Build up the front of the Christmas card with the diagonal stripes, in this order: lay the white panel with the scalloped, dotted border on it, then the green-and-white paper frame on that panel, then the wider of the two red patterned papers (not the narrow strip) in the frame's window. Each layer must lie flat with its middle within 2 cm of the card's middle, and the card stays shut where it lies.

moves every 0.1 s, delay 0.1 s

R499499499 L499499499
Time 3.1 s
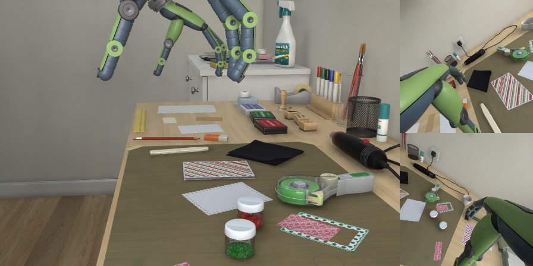C514 R492512366500600500600500509118t515472641i523610644m506610644e398422304 L493527496500600500400500491118t515527641i523390644m506390644e386426480

Li499500500m500502500
Li497500500m499521499
L499499500i495500500m498554481
R499499500 Li494500500m500567457
Li495500500m502550442
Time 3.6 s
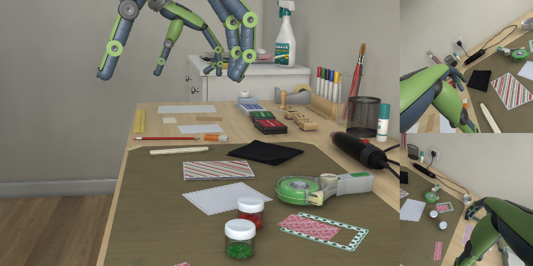C514 R492512366500600500600500509118t515472641i523610644m506610644e398422304 L493527496500600500400500491102t515528641i519390644m504431633e386426480

hold
hold
Lm500501495
Lt500499500i500501500
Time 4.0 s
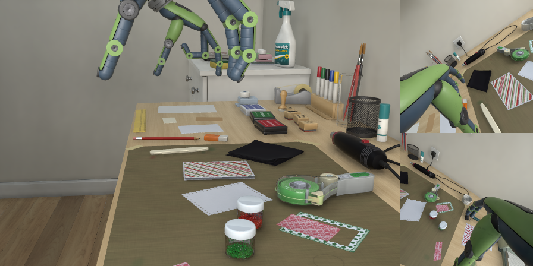C514 R492512366500600500600500509118t515472641i523610644m506610644e398422304 L493527496500600500400500491085t515528641i515390644m507466582e386426480

L503505488500507500500t500494502i500506500m500500499
L508515470500517500500t500489502i500512500
L513524454501526501500t500488504i500512500
L516528445501531501500t500488501i500512500
L517530442500533501500t500490500i500512500
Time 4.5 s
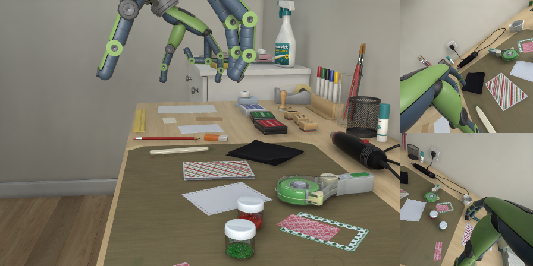C514 R492512366500600500600500509118t515472641i523610644m506610644e398422304 L495531489499600500400499505069t515517644i515401644m506466581e389427481

L517530441500534500500t500491499i500512500
L517530441500534500500i500512500
L516530441500534500500t500495501i500512500
L517530441500534500500i500512500
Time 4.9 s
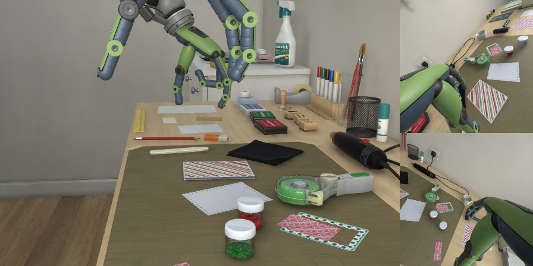C514 R492512366500600500600500509118t515472641i523610644m506610644e398422304 L501541471498600502409498541052t515508646i515416644m507466581e400433485

L516530441500534501500t500493499i500512500
L517530441500534501500t500495500i500505500
L517530441500534501500t500491501i500505500
L515528446500531500500t500489501i500503500
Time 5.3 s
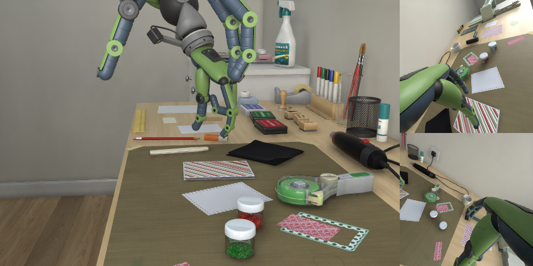C514 R492512366500600500600500509118t515472641i523610644m506610644e398422304 L507551452498600503431496572038t515502645i515430644m506466581e414443487

L513523454499526500500t500488501
L510519461499522500500t499499500
L509517466500519500500t499493501i500509498m500501498
L507513474500515500500t499497500i500501500m500501500
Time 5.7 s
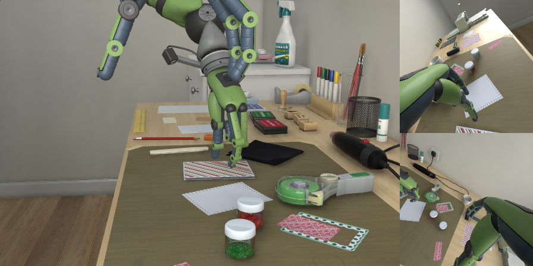C514 R492512366500600500600500509118t515472641i523610644m506610644e398422304 L511559436499600503457496590027t516491646i515433644m506465581e428453485

L504508484t499495500
Lt499496500
Lt499494501i500505499m500501499
Lt499497500i500499500m500501500
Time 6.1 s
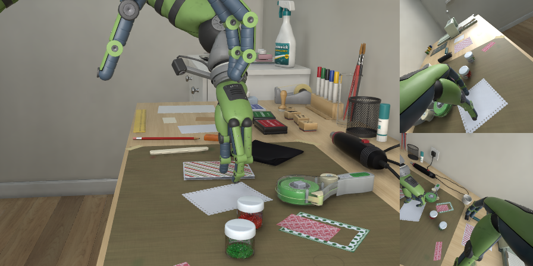C514 R492512366500600500600500509118t515472641i523610644m506610644e398422304 L513563429499600504469496595023t516488646i515434644m506465581e434458483

hold
hold
hold
L499498500
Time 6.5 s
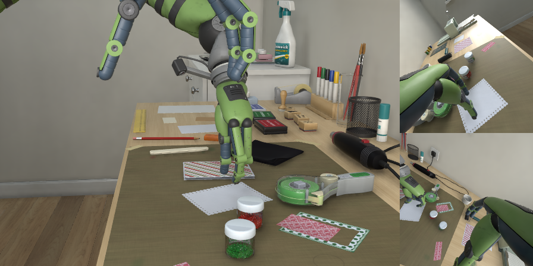C514 R492512366500600500600500509118t515472641i523610644m506610644e398422304 L513563429499600503470496595022t516486646i515433644m506465580e434458483

hold
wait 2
L499501499
L498510499
L498520498
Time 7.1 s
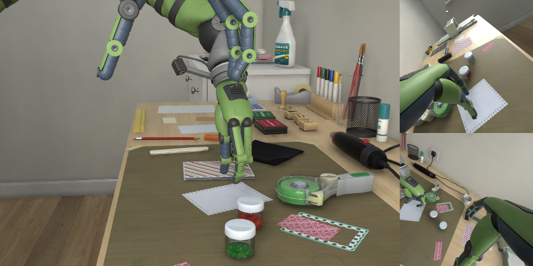C514 R492512366500600500600500509118t515472641i523610644m506610644e398422304 L513563429499600503469496595022t516486646i515433644m506465580e434458483

L498524499
L499522499
L499514500
L498507500
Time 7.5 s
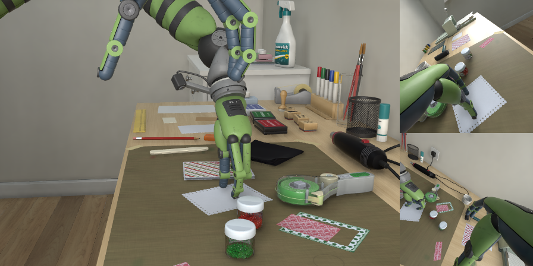C514 R492512366500600500600500509118t515472641i523610644m506610644e398422304 L513570429499600503470496595022t516486646i515433644m506465580e436462484

L489502500500503500500
L479502500500508500500
L466502501500512500500t499498500
L456502502500516500500
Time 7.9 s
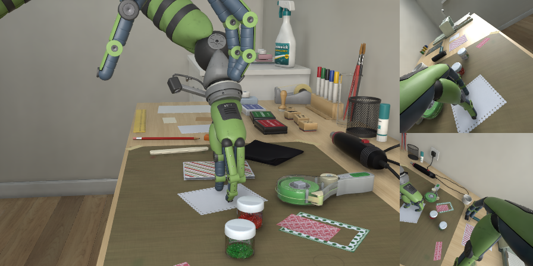C514 R492512366500600500600500509118t515472641i523610644m506610644e398422304 L509571429499600504474496596022t516486646i515433644m506465580e436462485

L450502502500517500500t499498500
L448502502500518501500
L448502501500518501500t499497500
L448502501500519501500
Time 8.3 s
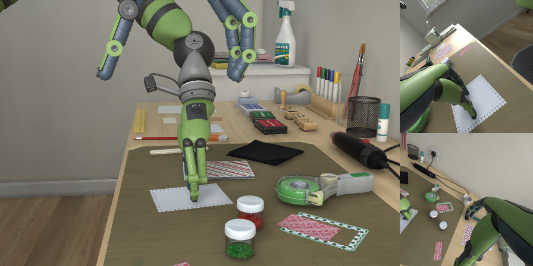C514 R492512366500600500600500509118t515472641i523610644m506610644e398422304 L495571429500600504492496600022t515486646i515433644m506465580e430459489

L447502501500519501500t498497500e484490509
L448502502500518501500e484490508
L453502501500516501500t499497500e486491506
L461502501500514501500t499496500e489494506
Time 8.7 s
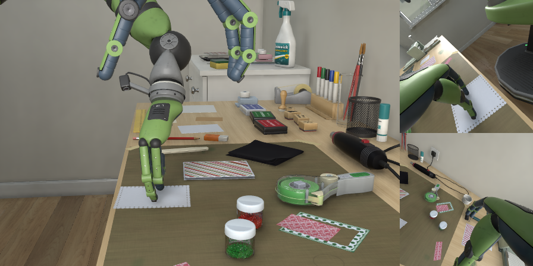C514 R492512366500600500600500509118t515472641i523610644m506610644e398422304 L479571430501600504512496599022t515486646i515433643m506465581e425455493

L473502501i499499501e494497504
Le497499502
hold
L497502500500501500500
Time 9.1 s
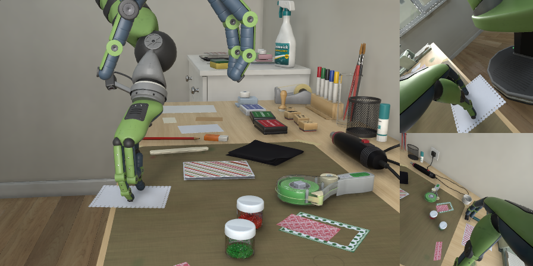C514 R492512366500600500600500509118t515472641i523610644m506610644e398422304 L471571430501600504522496598021t515485646i514433644m506465581e421453494

Li501500501
hold
hold
L496491499502501500500
L493481497505503498500
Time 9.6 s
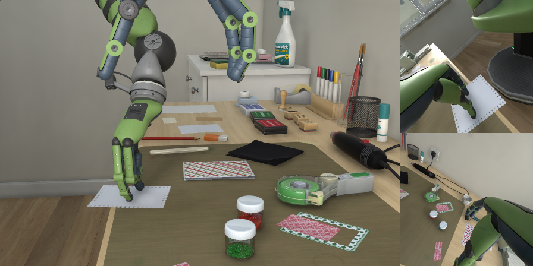C514 R492512366500600500600500509118t515472641i523610644m506610644e398422304 L471571430501600504522496597021t515485646i515433644m506465580e421453494

L487478491511507493500t499498500
L479482484518511488500t500501500i500500499
L473489480523514485500
L471492478526515484500e487463448
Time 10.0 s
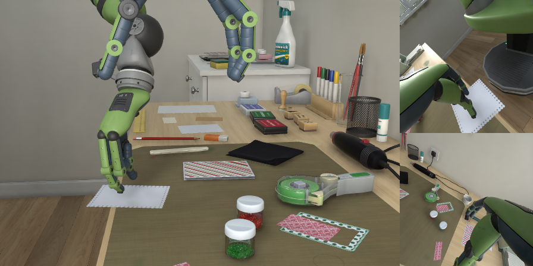C514 R492512366500600500600500509118t515472641i523610644m506610644e398422304 L467566428510598516529482594021t515485646i515433644m506465580e417446488

L470494479526515483500e488469449
L470495479526515483500e491475450
L471496480525515483500e492478447
L472496480525515484500
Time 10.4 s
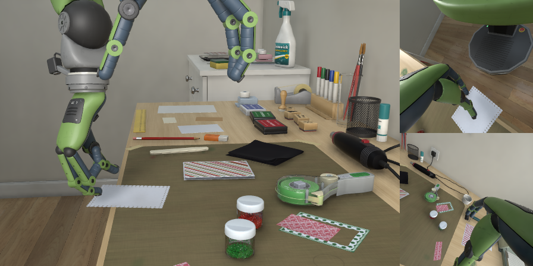C514 R492512366500600500600500509118t515472641i523610644m506610644e398422304 L458564423532586540537450578022t516486646i515433644m506465581e413435472

L473497481525515484500
L473500482525515483500
L475508485525515483500
L478518487525515483500
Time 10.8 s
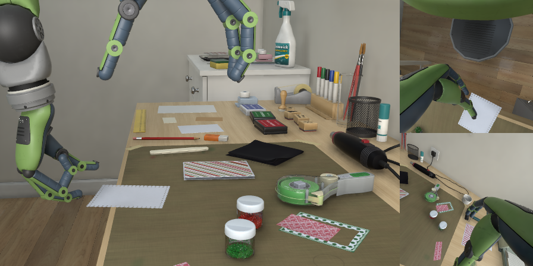C514 R492512366500600500600500509118t515472641i523610644m506610644e399422304 L451562417554565553537425554022t516486646i515433644m506465581e411429452

L485530491524514484500
L491538495521513485500
L500536502516510488500
L508527508511507492500
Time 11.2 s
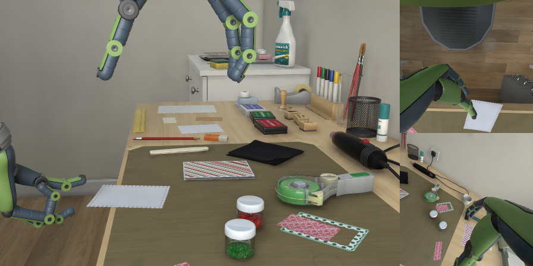C514 R492512366500600500600500509118t515472641i523610644m506610644e399422304 L447570415572539558529408527022t516486646i515433644m506465581e417435425

L514515512506504496500
L517507515
L514502512
hold
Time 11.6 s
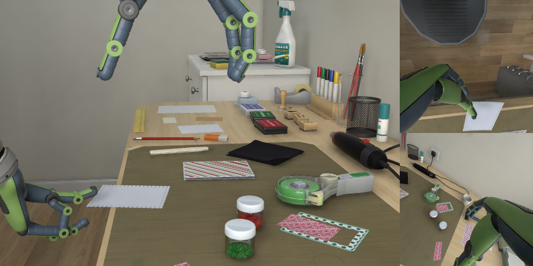C514 R492512366500600500600500509118t515472641i523610644m506610644e399422304 L452575419576531557525405518022t516486646i515433644m506465581e423442415

hold
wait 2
Lt499495500i500504500
Li500505500
Lt499495500i500505500
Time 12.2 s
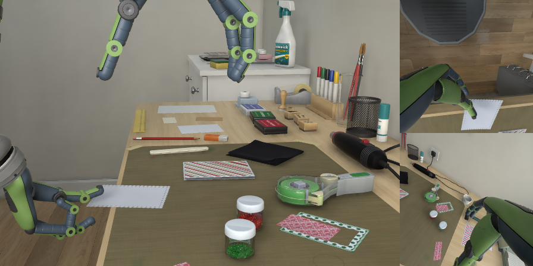C514 R492512366500600500600500509118t515472641i523610644m506610644e398422304 L454575420576531556525405518021t516486646i515434644m506465581e424442416

Lt499495500i500505500
Lt499495500i500505500
Lt499495500i500505500
Lt499495500i500505500
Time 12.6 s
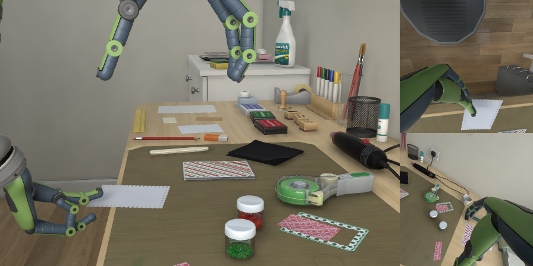C514 R492512366500600500600500509118t515472641i523610644m506610644e399422304 L454575420576531556525405518013t516481647i515440644m506465580e424442416

Lt499495500i500505500
Lt499495500i500505500
Lt499495500i500506500
Li500506500
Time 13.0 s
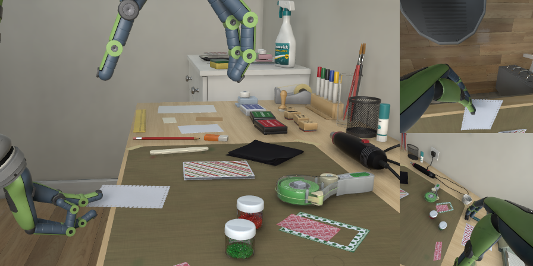C514 R492512366500600500600500509118t515472641i523610644m506610644e399422304 L454575420576531556525405518007t516477647i515446644m506465580e424442416

Lt499496500i500506500
Lt499496499i500506499
hold
Lt499496500
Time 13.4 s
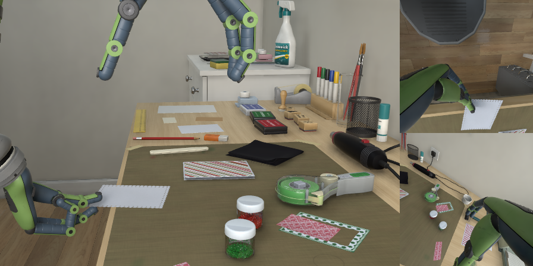C514 R492512366500600500600500509118t515472641i523610644m506610644e399422304 L454575420576531556525405518000t516474647i516453644m506465580e424442416

Lt499495499i500504500
hold
Li500504500
Lt499498500i500503499
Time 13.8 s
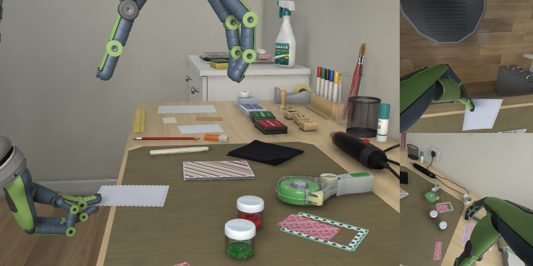C514 R492512366500600500600500509118t515472641i523610644m506610644e399422304 L454575420576531556525405518000t516471646i515455645m506465580e424442416

Lt499494500i501508497m500502499
Lt500490500i502511495m500500496
Lt499488499i502512494
Lm501500496
L499493501m501500496
L499484501
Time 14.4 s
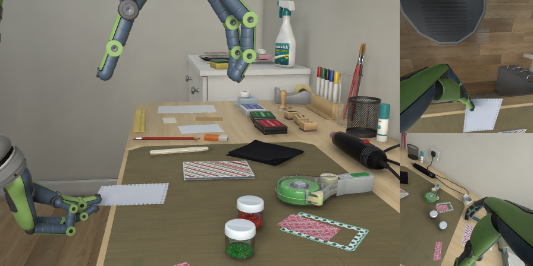C514 R492512366500600500600500509118t515472641i523610644m506610644e399422304 L454575420576531556525405518000t516470646i515456645m506464578e424442416

L499473500m500500496
L500465501
L506460505
L515459512m500500496
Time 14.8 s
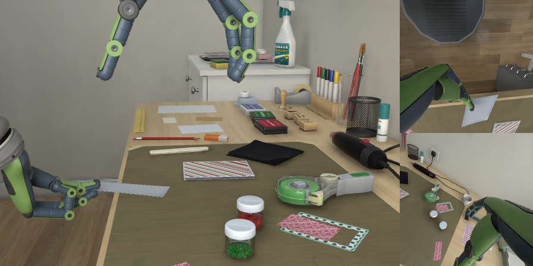C514 R492512366500600500600500509118t515472641i523610644m506610644e399422304 L454567420576531556525405519000t516470646i515456645m506464577e419437421

L528467523500499500500
L540479533500498500500
L548490540500498501500
L551495543499498501500m500500496
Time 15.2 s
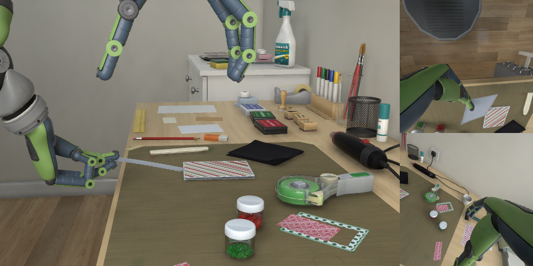C514 R492512366500600500600500509118t515472641i523610644m506610644e399422304 L463557427576532557525405519000t516470646i515456645m506464576e413430434

L552496544499498500500
L552497544499498500500
L551498543499498501500m501500496
L549500541498498502500
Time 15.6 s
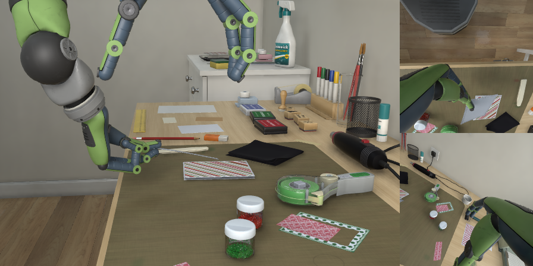C514 R492512366500600500600500509118t515472641i523610644m506610644e399422304 L480556441574533559526406521000t516470646i515456645m506463575e415431445

L539505533496499505500
L527512524493499509500m500500496
L515517514490500511500
L508519507489500512500
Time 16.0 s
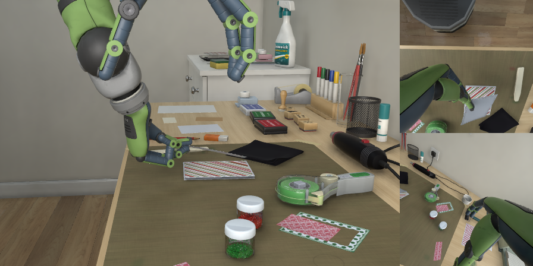C514 R492512366500600500600500509118t515472641i523610644m506610644e398422304 L493559451570541558532409526000t516470646i515456645m506463575e419434452

L504515503491500509500
hold
Lm500500496
hold
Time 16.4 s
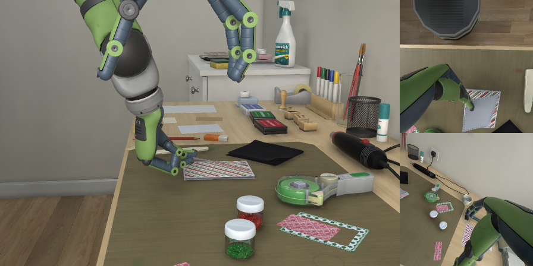C514 R492512366500600500600500509118t515472641i523610644m506610644e398422304 L494564452566553554540415534000t516470646i515456645m506463574e422437457

hold
L500499502495500506500
L502498503490500512500t499493500i501506496m500501498
L504498505486500517500t499503500i500494498m500501501
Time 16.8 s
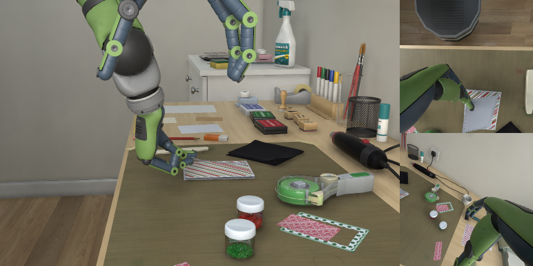C514 R492512366500600500600500509118t515472641i523610644m506610644e398422304 L494565452564556553543417536000t516470646i515456645m506463573e422437459

L506498505484501519500t499511500i499483499m500504506
L506499505483501520500t499513500i499481500m500503506
L506500505483501520500i500485501m500502505
L506500505483500519500t499505500i501495500
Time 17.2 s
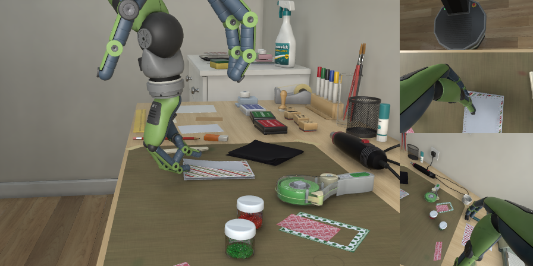C514 R492512366500600500600500509118t515472641i523610644m506610644e398422304 L495566453550576542559435548012t516479647i514438644m506467578e423442471

L506501505483500519500
L505501504483500519500m501500502
L505502505483500519500
L505502505484500519500
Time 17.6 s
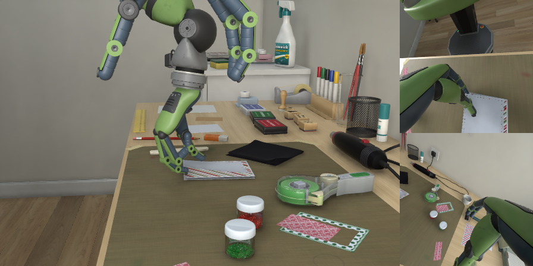C514 R492512366500600500600500509118t515472641i523610644m506610644e398422304 L496567454531591526571459558015t517482647i515436644m506467579e428450481

L505503505485500518500
L504502503489500513500
hold
hold
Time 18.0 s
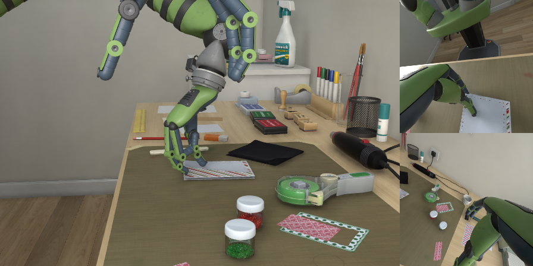C514 R492512366500600500600500509118t515472641i523610644m506610644e398422304 L497568454513598511576483563015t517482647i515436644m507467579e434461487

L499499500499500501500
hold
hold
hold
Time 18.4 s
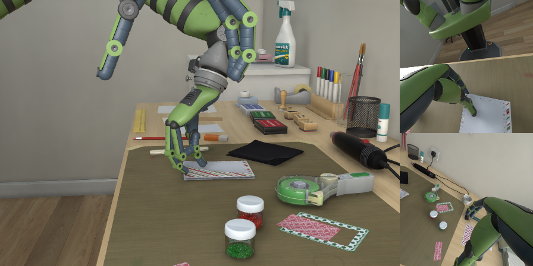C514 R492512366500600500600500509118t515472641i523610644m506610644e398422304 L497568454512599509576485563015t517482647i515436644m507467579e435463487

L497491498t498506499i500494500
L496482496t498512499i500489500
L496468492500497500500t498517498i500484500m500499502
L498461488500493500500t498520497i500483500
L503466479499484500500t498516497i500487500
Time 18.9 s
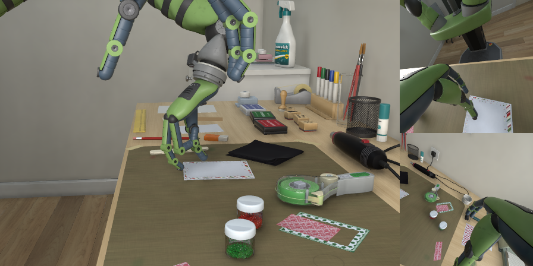C514 R492512366500600500600500509118t515472641i523610644m506610644e398422304 L496564453512599510576485563029t517491646i515425644m507468580e433460487

L509478470498475500500
L514490463497467500500
L517496461497464500500
L518499461496463500500
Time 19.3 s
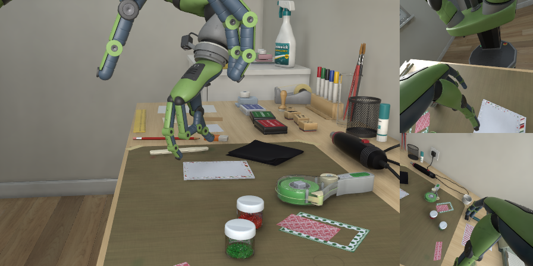C514 R492512366500600500600500509118t515472641i523610644m506610644e398422304 L498556445509599511559486579051t515505644i515412644m506466581e431456484

L518500460496463500500t500501500
L518501460496463500500
L518501461496463499500
L518501461497463499500
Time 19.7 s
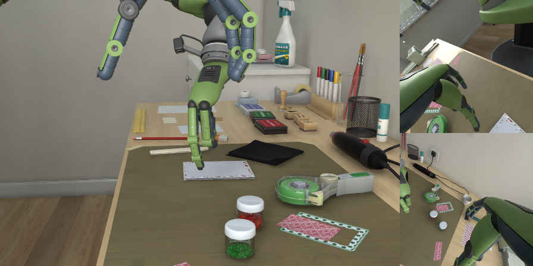C514 R492512366500600500600500509118t515472641i523610644m506610644e398422304 L504556432504599510522489597052t515506644i515412644m507466581e432455481

L518501461497463499500
L518501461497463499500
L518501461496463499500
L518501462496464499500
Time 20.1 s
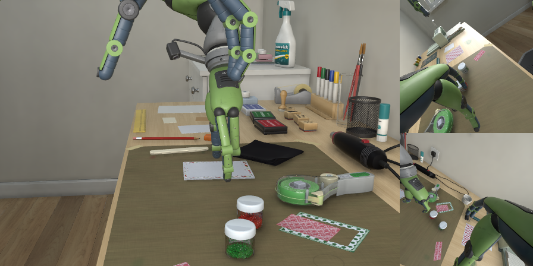C514 R492512366500600500600500509118t515472641i523610644m506610644e398422304 L510556420500600508481492598052t515506644i515412644m507466581e433452474

L517501463497465499500
L516501464497466499500
L515500466497468499500
L511500476498477499500
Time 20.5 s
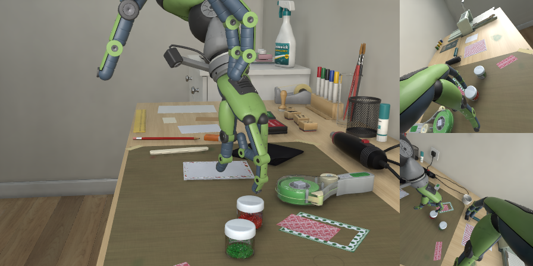C514 R492512366500600500600500509118t515472641i523610644m506610644e398422304 L515557407498600504445495583052t515506644i515412644m507466581e433449463

hold
hold
hold
hold
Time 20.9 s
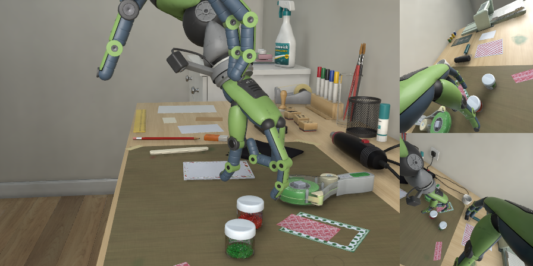C514 R492512366500600500600500509118t515472641i523610644m506610644e398422304 L518557401497600502429497570052t515506644i515412644m507466581e433446454

L498510499t500498500i500503500
L498519499t500492501i500509500
L498522499t500488502i500512500
L499516500t500488502i500512500
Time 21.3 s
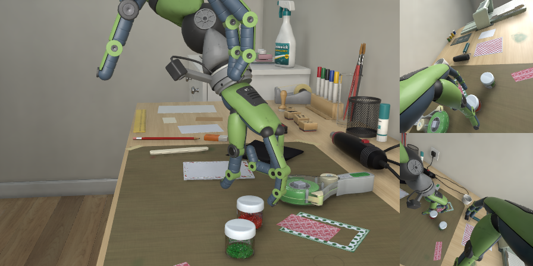C514 R492512366500600500600500509118t515472641i523610644m506610644e398422304 L518561401498600502429497570044t515501645i515418644m507466581e434447454

L499508500t499488501i500512500
Lt499497501i500503500
Lt500487501i501511497m500501497
Lt499496500i500503500m500501500
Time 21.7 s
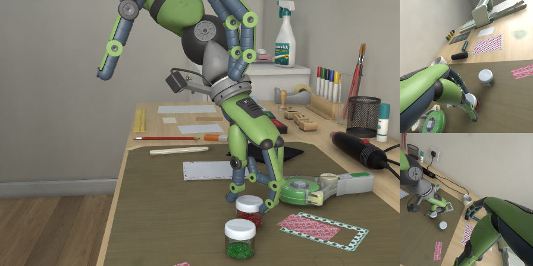C514 R492512366500600500600500509118t515472641i523610644m506610644e398422304 L518564401498600502429497570029t516492646i515429644m506465581e436450454

hold
Lt499493501i500506499m500501499
Lt499483502i501516495m500501496
Lt500479502i502519494m500500496
Lt500483501i502516495m501500496
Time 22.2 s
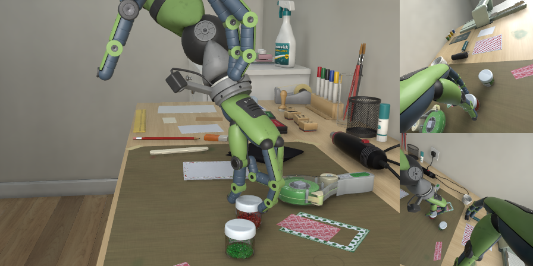C514 R492512366500600500600500509118t515472641i523610644m506610644e398422304 L518564401498600502429497570024t516488647i515433643m506465579e436450454

Lt500483501i501517495m501500496
Lt500484501i501516496
Lt500485501i501515496m500500496
Lt500486501i501514496m500500496
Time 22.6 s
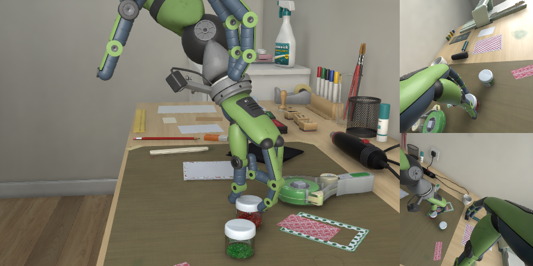C514 R492512366500600500600500509118t515472641i523610644m506610644e398422304 L518564401498600502429497570023t516487647i515433643m507464577e436449454

Lt500488500i501513496m500500496
L499496500t500489500i501512496m500500496
L498493500i501512497m500500496
L496491497t500490501i501510497
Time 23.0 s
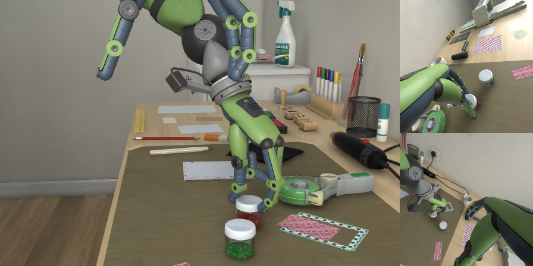C514 R492512366500600500600500509118t515472641i523610644m506610644e398422304 L518564401498600502429497570023t516487646i515433643m506464573e436449454

L493492495t500492501i501508498m501500496
L489495492t499493501i500507498
L488499491t499494501i500506499m500499496
L488502491m500500497
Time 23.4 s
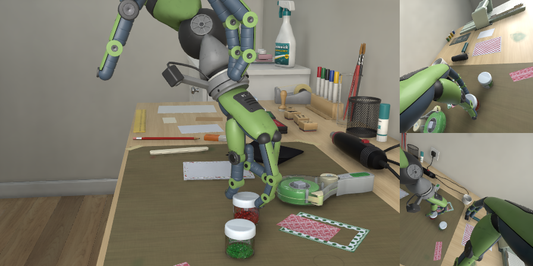C514 R492512366500600500600500509118t515472641i523610644m506610644e398422304 L516562399498600502429497570024t516487646i515433643m507464570e434448453

L491505493t500494501m500500497
L494506496i501507498
L497506498
hold
